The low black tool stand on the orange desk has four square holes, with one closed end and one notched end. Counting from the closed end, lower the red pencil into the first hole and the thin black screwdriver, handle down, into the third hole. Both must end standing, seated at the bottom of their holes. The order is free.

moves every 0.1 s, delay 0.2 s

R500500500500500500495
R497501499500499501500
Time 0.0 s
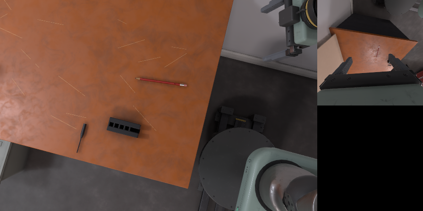C584 R564670311462592501502501400110e592585226

R493503497500497501495
R486508493499490503500
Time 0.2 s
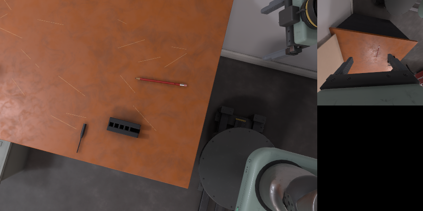C584 R564670311461592501502501400105e592585226

R478513490498480507495
R471517488499472509500
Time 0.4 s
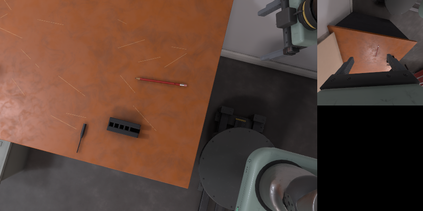C584 R561672309459591497509501400100e591585227

R466519486501467509495
R463521484503464509500
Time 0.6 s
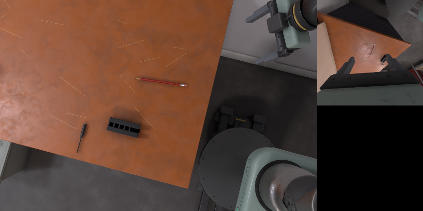C584 R557674307456589490524501403095e591586229

R463523484505462508500
R463524484506462506500
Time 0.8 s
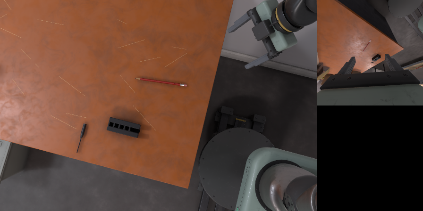C584 R549679304454586479549504413090e589587235

R461524484508462505495
R461523485510462504500
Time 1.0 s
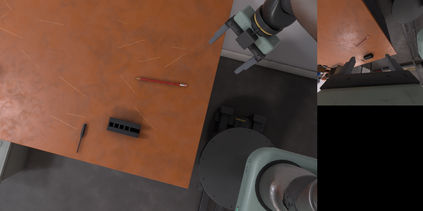C584 R538685299459585467577513437090e584590244

R462522484512463502495
R462522484513464500500
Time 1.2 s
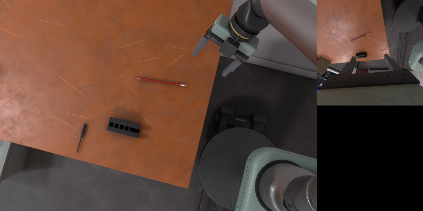C584 R532690296464586463588518456085e583591246

R462521483513465499495e479508509
R462520484513466497500
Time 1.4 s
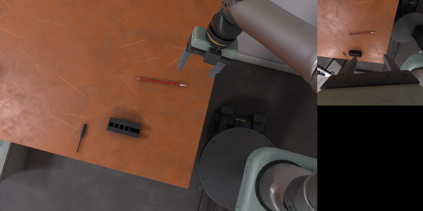C584 R521696292477590462597522493080e575594250

R463519484514466496495
R463518483514466495500
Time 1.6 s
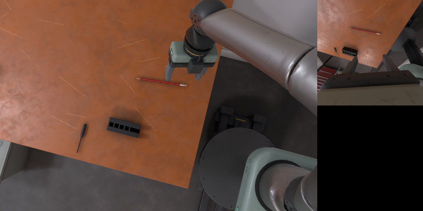C584 R513700288488594467596519521075e570595252

R465517483514467494495
R464517483514468493500
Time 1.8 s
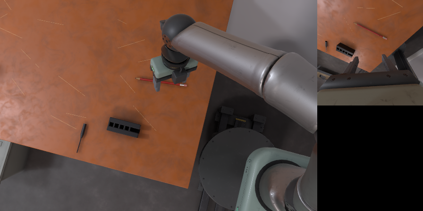C584 R504704284500597476587512547070e563597251

R464516482513469492495
R465515482512469491500
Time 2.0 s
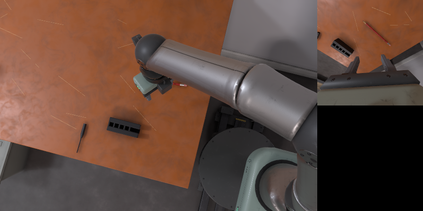C584 R496708280510599487573502569065e556600250

R465514482512468490495
R465513482511468490500
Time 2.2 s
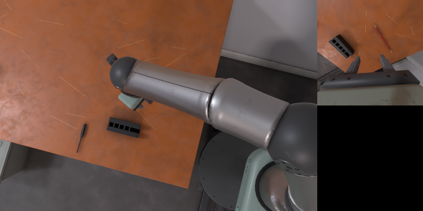C584 R489712276518598500554490584060e547603248

R466513482511468489500
R466513482510468487500
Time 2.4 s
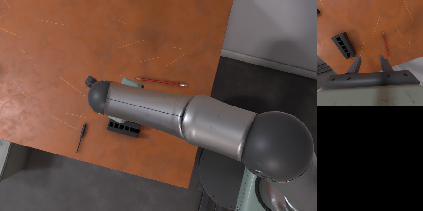C584 R481715272524596514530479593055e539607244

R465513481509467486495e465527485
R466512482507467486500e468527484
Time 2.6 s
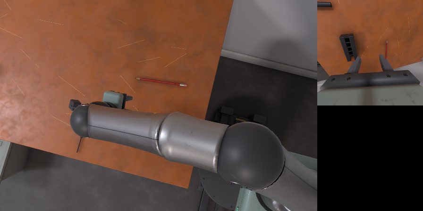C584 R475717269527593525510472595055e535610242

R466511482506467485495e469527481
R465512480505466484500
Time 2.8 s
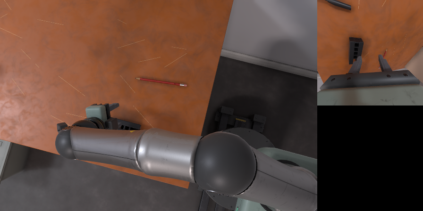C584 R467720264529588538482466592050e527616239

R465512480503466483495
R466512481502465482500
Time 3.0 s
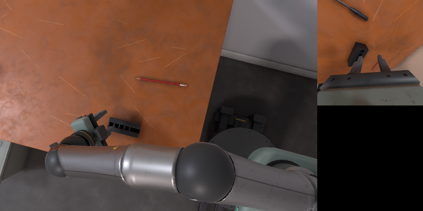C584 R457723259528581551449467579045e517625232

R466512480500465481500
R468512482498468482500
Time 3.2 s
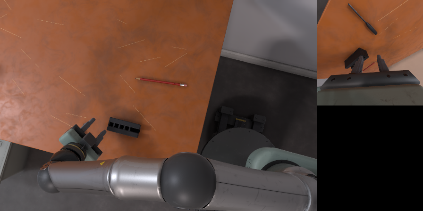C584 R452725256525578558431473567040e514629230

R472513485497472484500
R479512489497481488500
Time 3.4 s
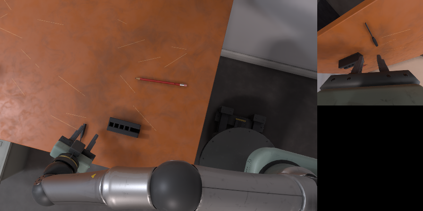C584 R444727251521575563412485546040e509635226

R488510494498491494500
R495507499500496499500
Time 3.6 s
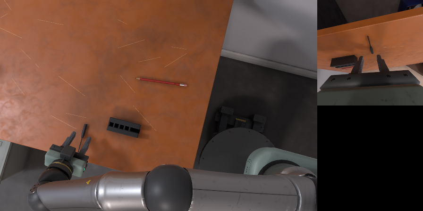C584 R438731247517574565404499526040e505643223

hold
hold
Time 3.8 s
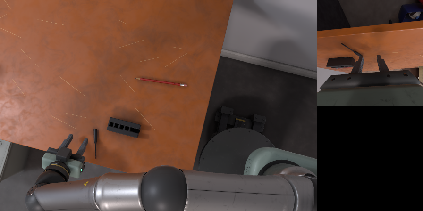C584 R436732247516574565403500524040e505644223

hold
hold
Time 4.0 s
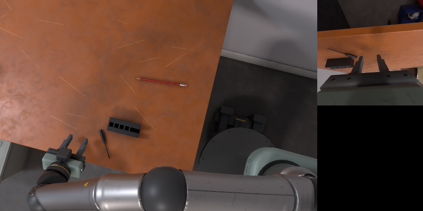C584 R436733247515573566403500523040e504645222

R505496499500499500500
R510493498500496501500
